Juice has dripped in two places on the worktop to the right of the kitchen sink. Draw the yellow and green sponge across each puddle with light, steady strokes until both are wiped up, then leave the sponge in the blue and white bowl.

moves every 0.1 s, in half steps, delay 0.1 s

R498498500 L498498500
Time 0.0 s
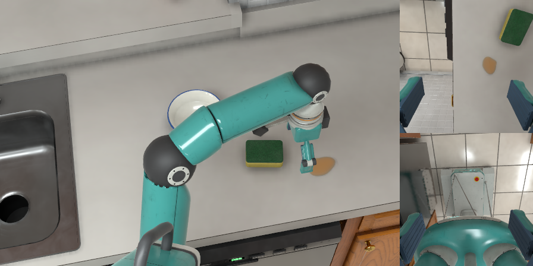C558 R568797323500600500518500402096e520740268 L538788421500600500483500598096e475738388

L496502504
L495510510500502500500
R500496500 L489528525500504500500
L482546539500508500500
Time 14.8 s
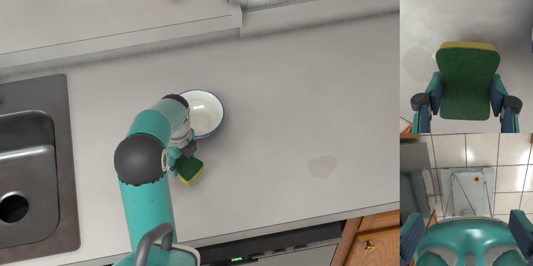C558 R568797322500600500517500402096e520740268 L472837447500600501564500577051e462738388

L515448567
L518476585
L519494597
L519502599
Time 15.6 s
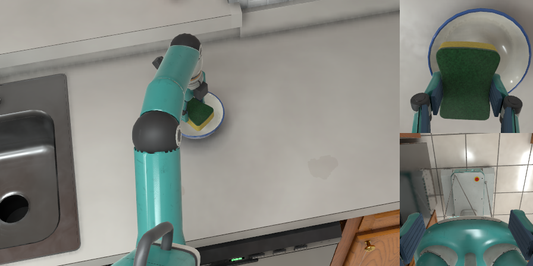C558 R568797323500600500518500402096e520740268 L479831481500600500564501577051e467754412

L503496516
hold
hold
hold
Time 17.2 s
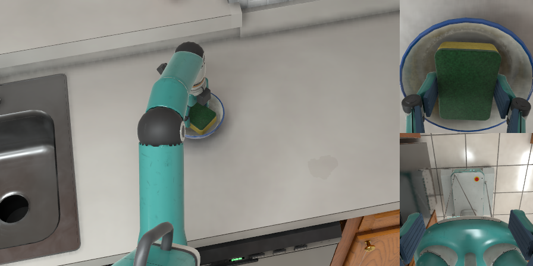C558 R568797323500600500517500402096e520740268 L480843483500600500564500577069e468759417

hold
hold
hold
L498486502
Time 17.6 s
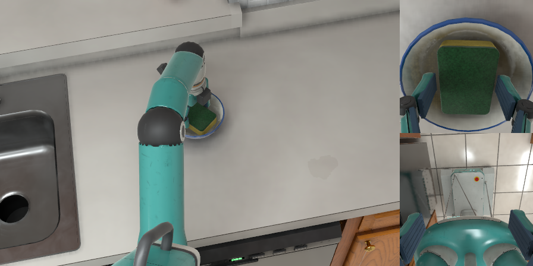C558 R568797323500600500517500402096e520740268 L480843483500600500564500577072e468758417

L498474500500500500524
L498454498
L500440492
L497438474
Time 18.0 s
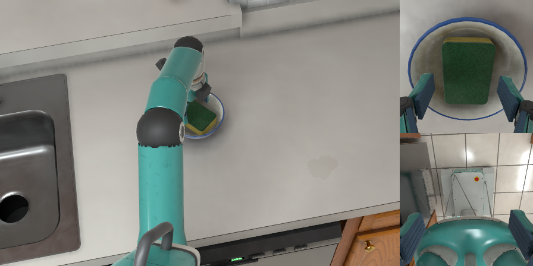C558 R568797323500600500517500402096e520740268 L480836483500600500564500577080e468757415

L494450452
L491464430
L490474414
L490480414
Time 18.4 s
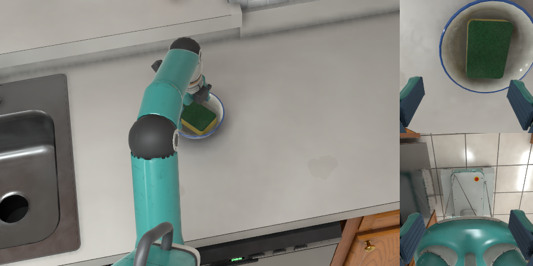C558 R568797323500600500517500402096e520740268 L478827471500600500564500577096e466748406

L492484426
L493488448
L496492468
L497494486
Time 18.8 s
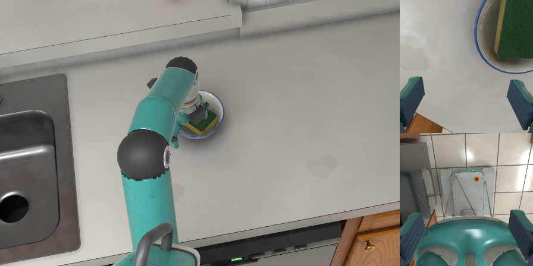C558 R568797323500600500517500402096e520740268 L477824456500600501564500577096e463739391

L498496496
hold
hold
hold
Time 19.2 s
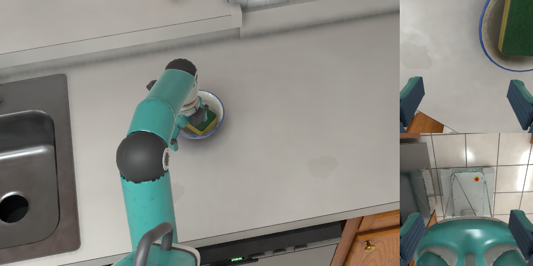C558 R568797323500600500517500402096e520740268 L477824456500600500564500577096e463739391

hold
hold
hold
hold
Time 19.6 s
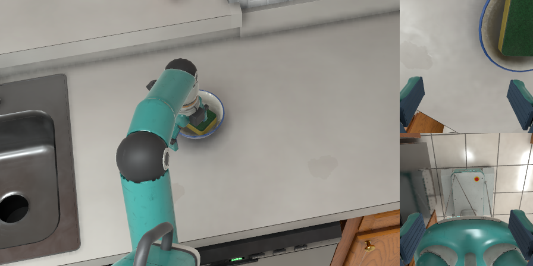C558 R568797323500600500517500402096e520740268 L477824456500600500564500577096e463739391

hold
hold
hold
hold
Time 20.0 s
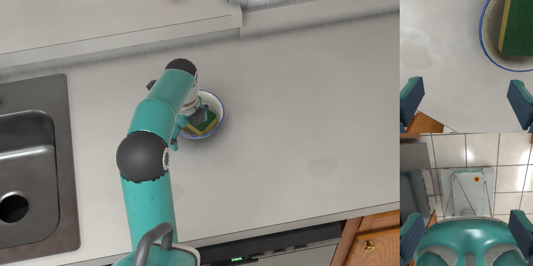C558 R568797323500600500517500402096e520740268 L477824456500600500564500577096e463739391

hold
hold
hold
hold
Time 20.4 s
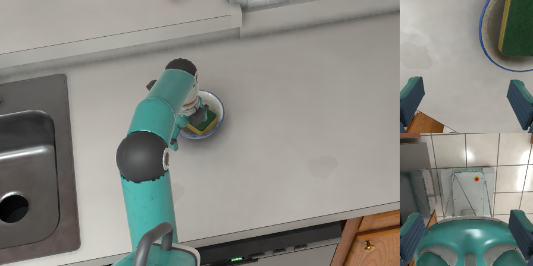C558 R568797323500600500517500402096e520740268 L477824456500600500564500577096e463739391

done
